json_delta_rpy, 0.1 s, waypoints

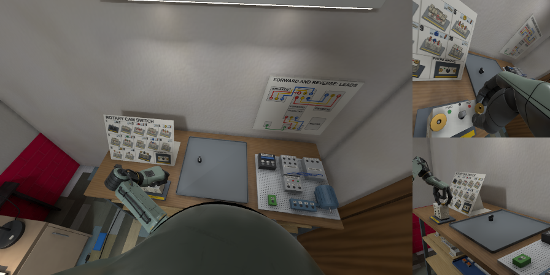R 400 337 110, 0 0 -100, 75 -66 0, 30, tips 20 32 148, 31 80 150, 9 81 150, -13 48 80. Base. Camera 103 15 952, 60 13 -79, 21 -98 0

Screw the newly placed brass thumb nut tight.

{"arm": {"position": {"x": 0.8, "y": 0.0, "z": -0.2}, "rotation": {"roll": 0.0, "pitch": 0.0, "yaw": 6.5}, "thumb": {"thumb_x": 0.2, "thumb_y": -0.1, "thumb_z": 0.0}, "index": {"index_x": 0.0, "index_y": -0.1, "index_z": 0.0}, "ring": {"ring_x": 0.0, "ring_y": -0.2, "ring_z": 0.0}}, "base": {"forward": 0.8, "left": 0.0, "turn_left": 0.0}}
